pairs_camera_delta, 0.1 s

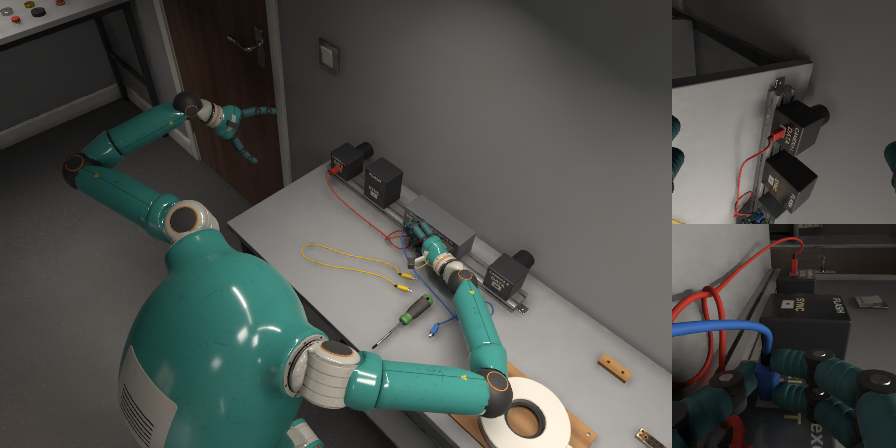R 199 6 1456, -45 -59 66, -9 -71 -70, 5, tips 0 -22 147, 12 0 140, -12 -1 139. L -212 -251 1524, 70 21 69, 42 -89 -16, 126, tips 0 75 145, 12 -74 147, -12 -74 147. Base. Camera 1165, 0 -66 -75

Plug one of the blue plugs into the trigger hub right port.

R: position x=+0 y=+3 z=-1 rotation rx=+0.1 ry=-0.1 rz=+0.0 grip=+40 thumb thumb_x=+0 thumb_y=-7 thumb_z=-2 index index_x=+0 index_y=+37 index_z=+8 middle middle_x=+0 middle_y=+36 middle_z=+9 | L: position x=+0 y=+0 z=+0 | base forward=+0 left=+0 turn_left=+0.0
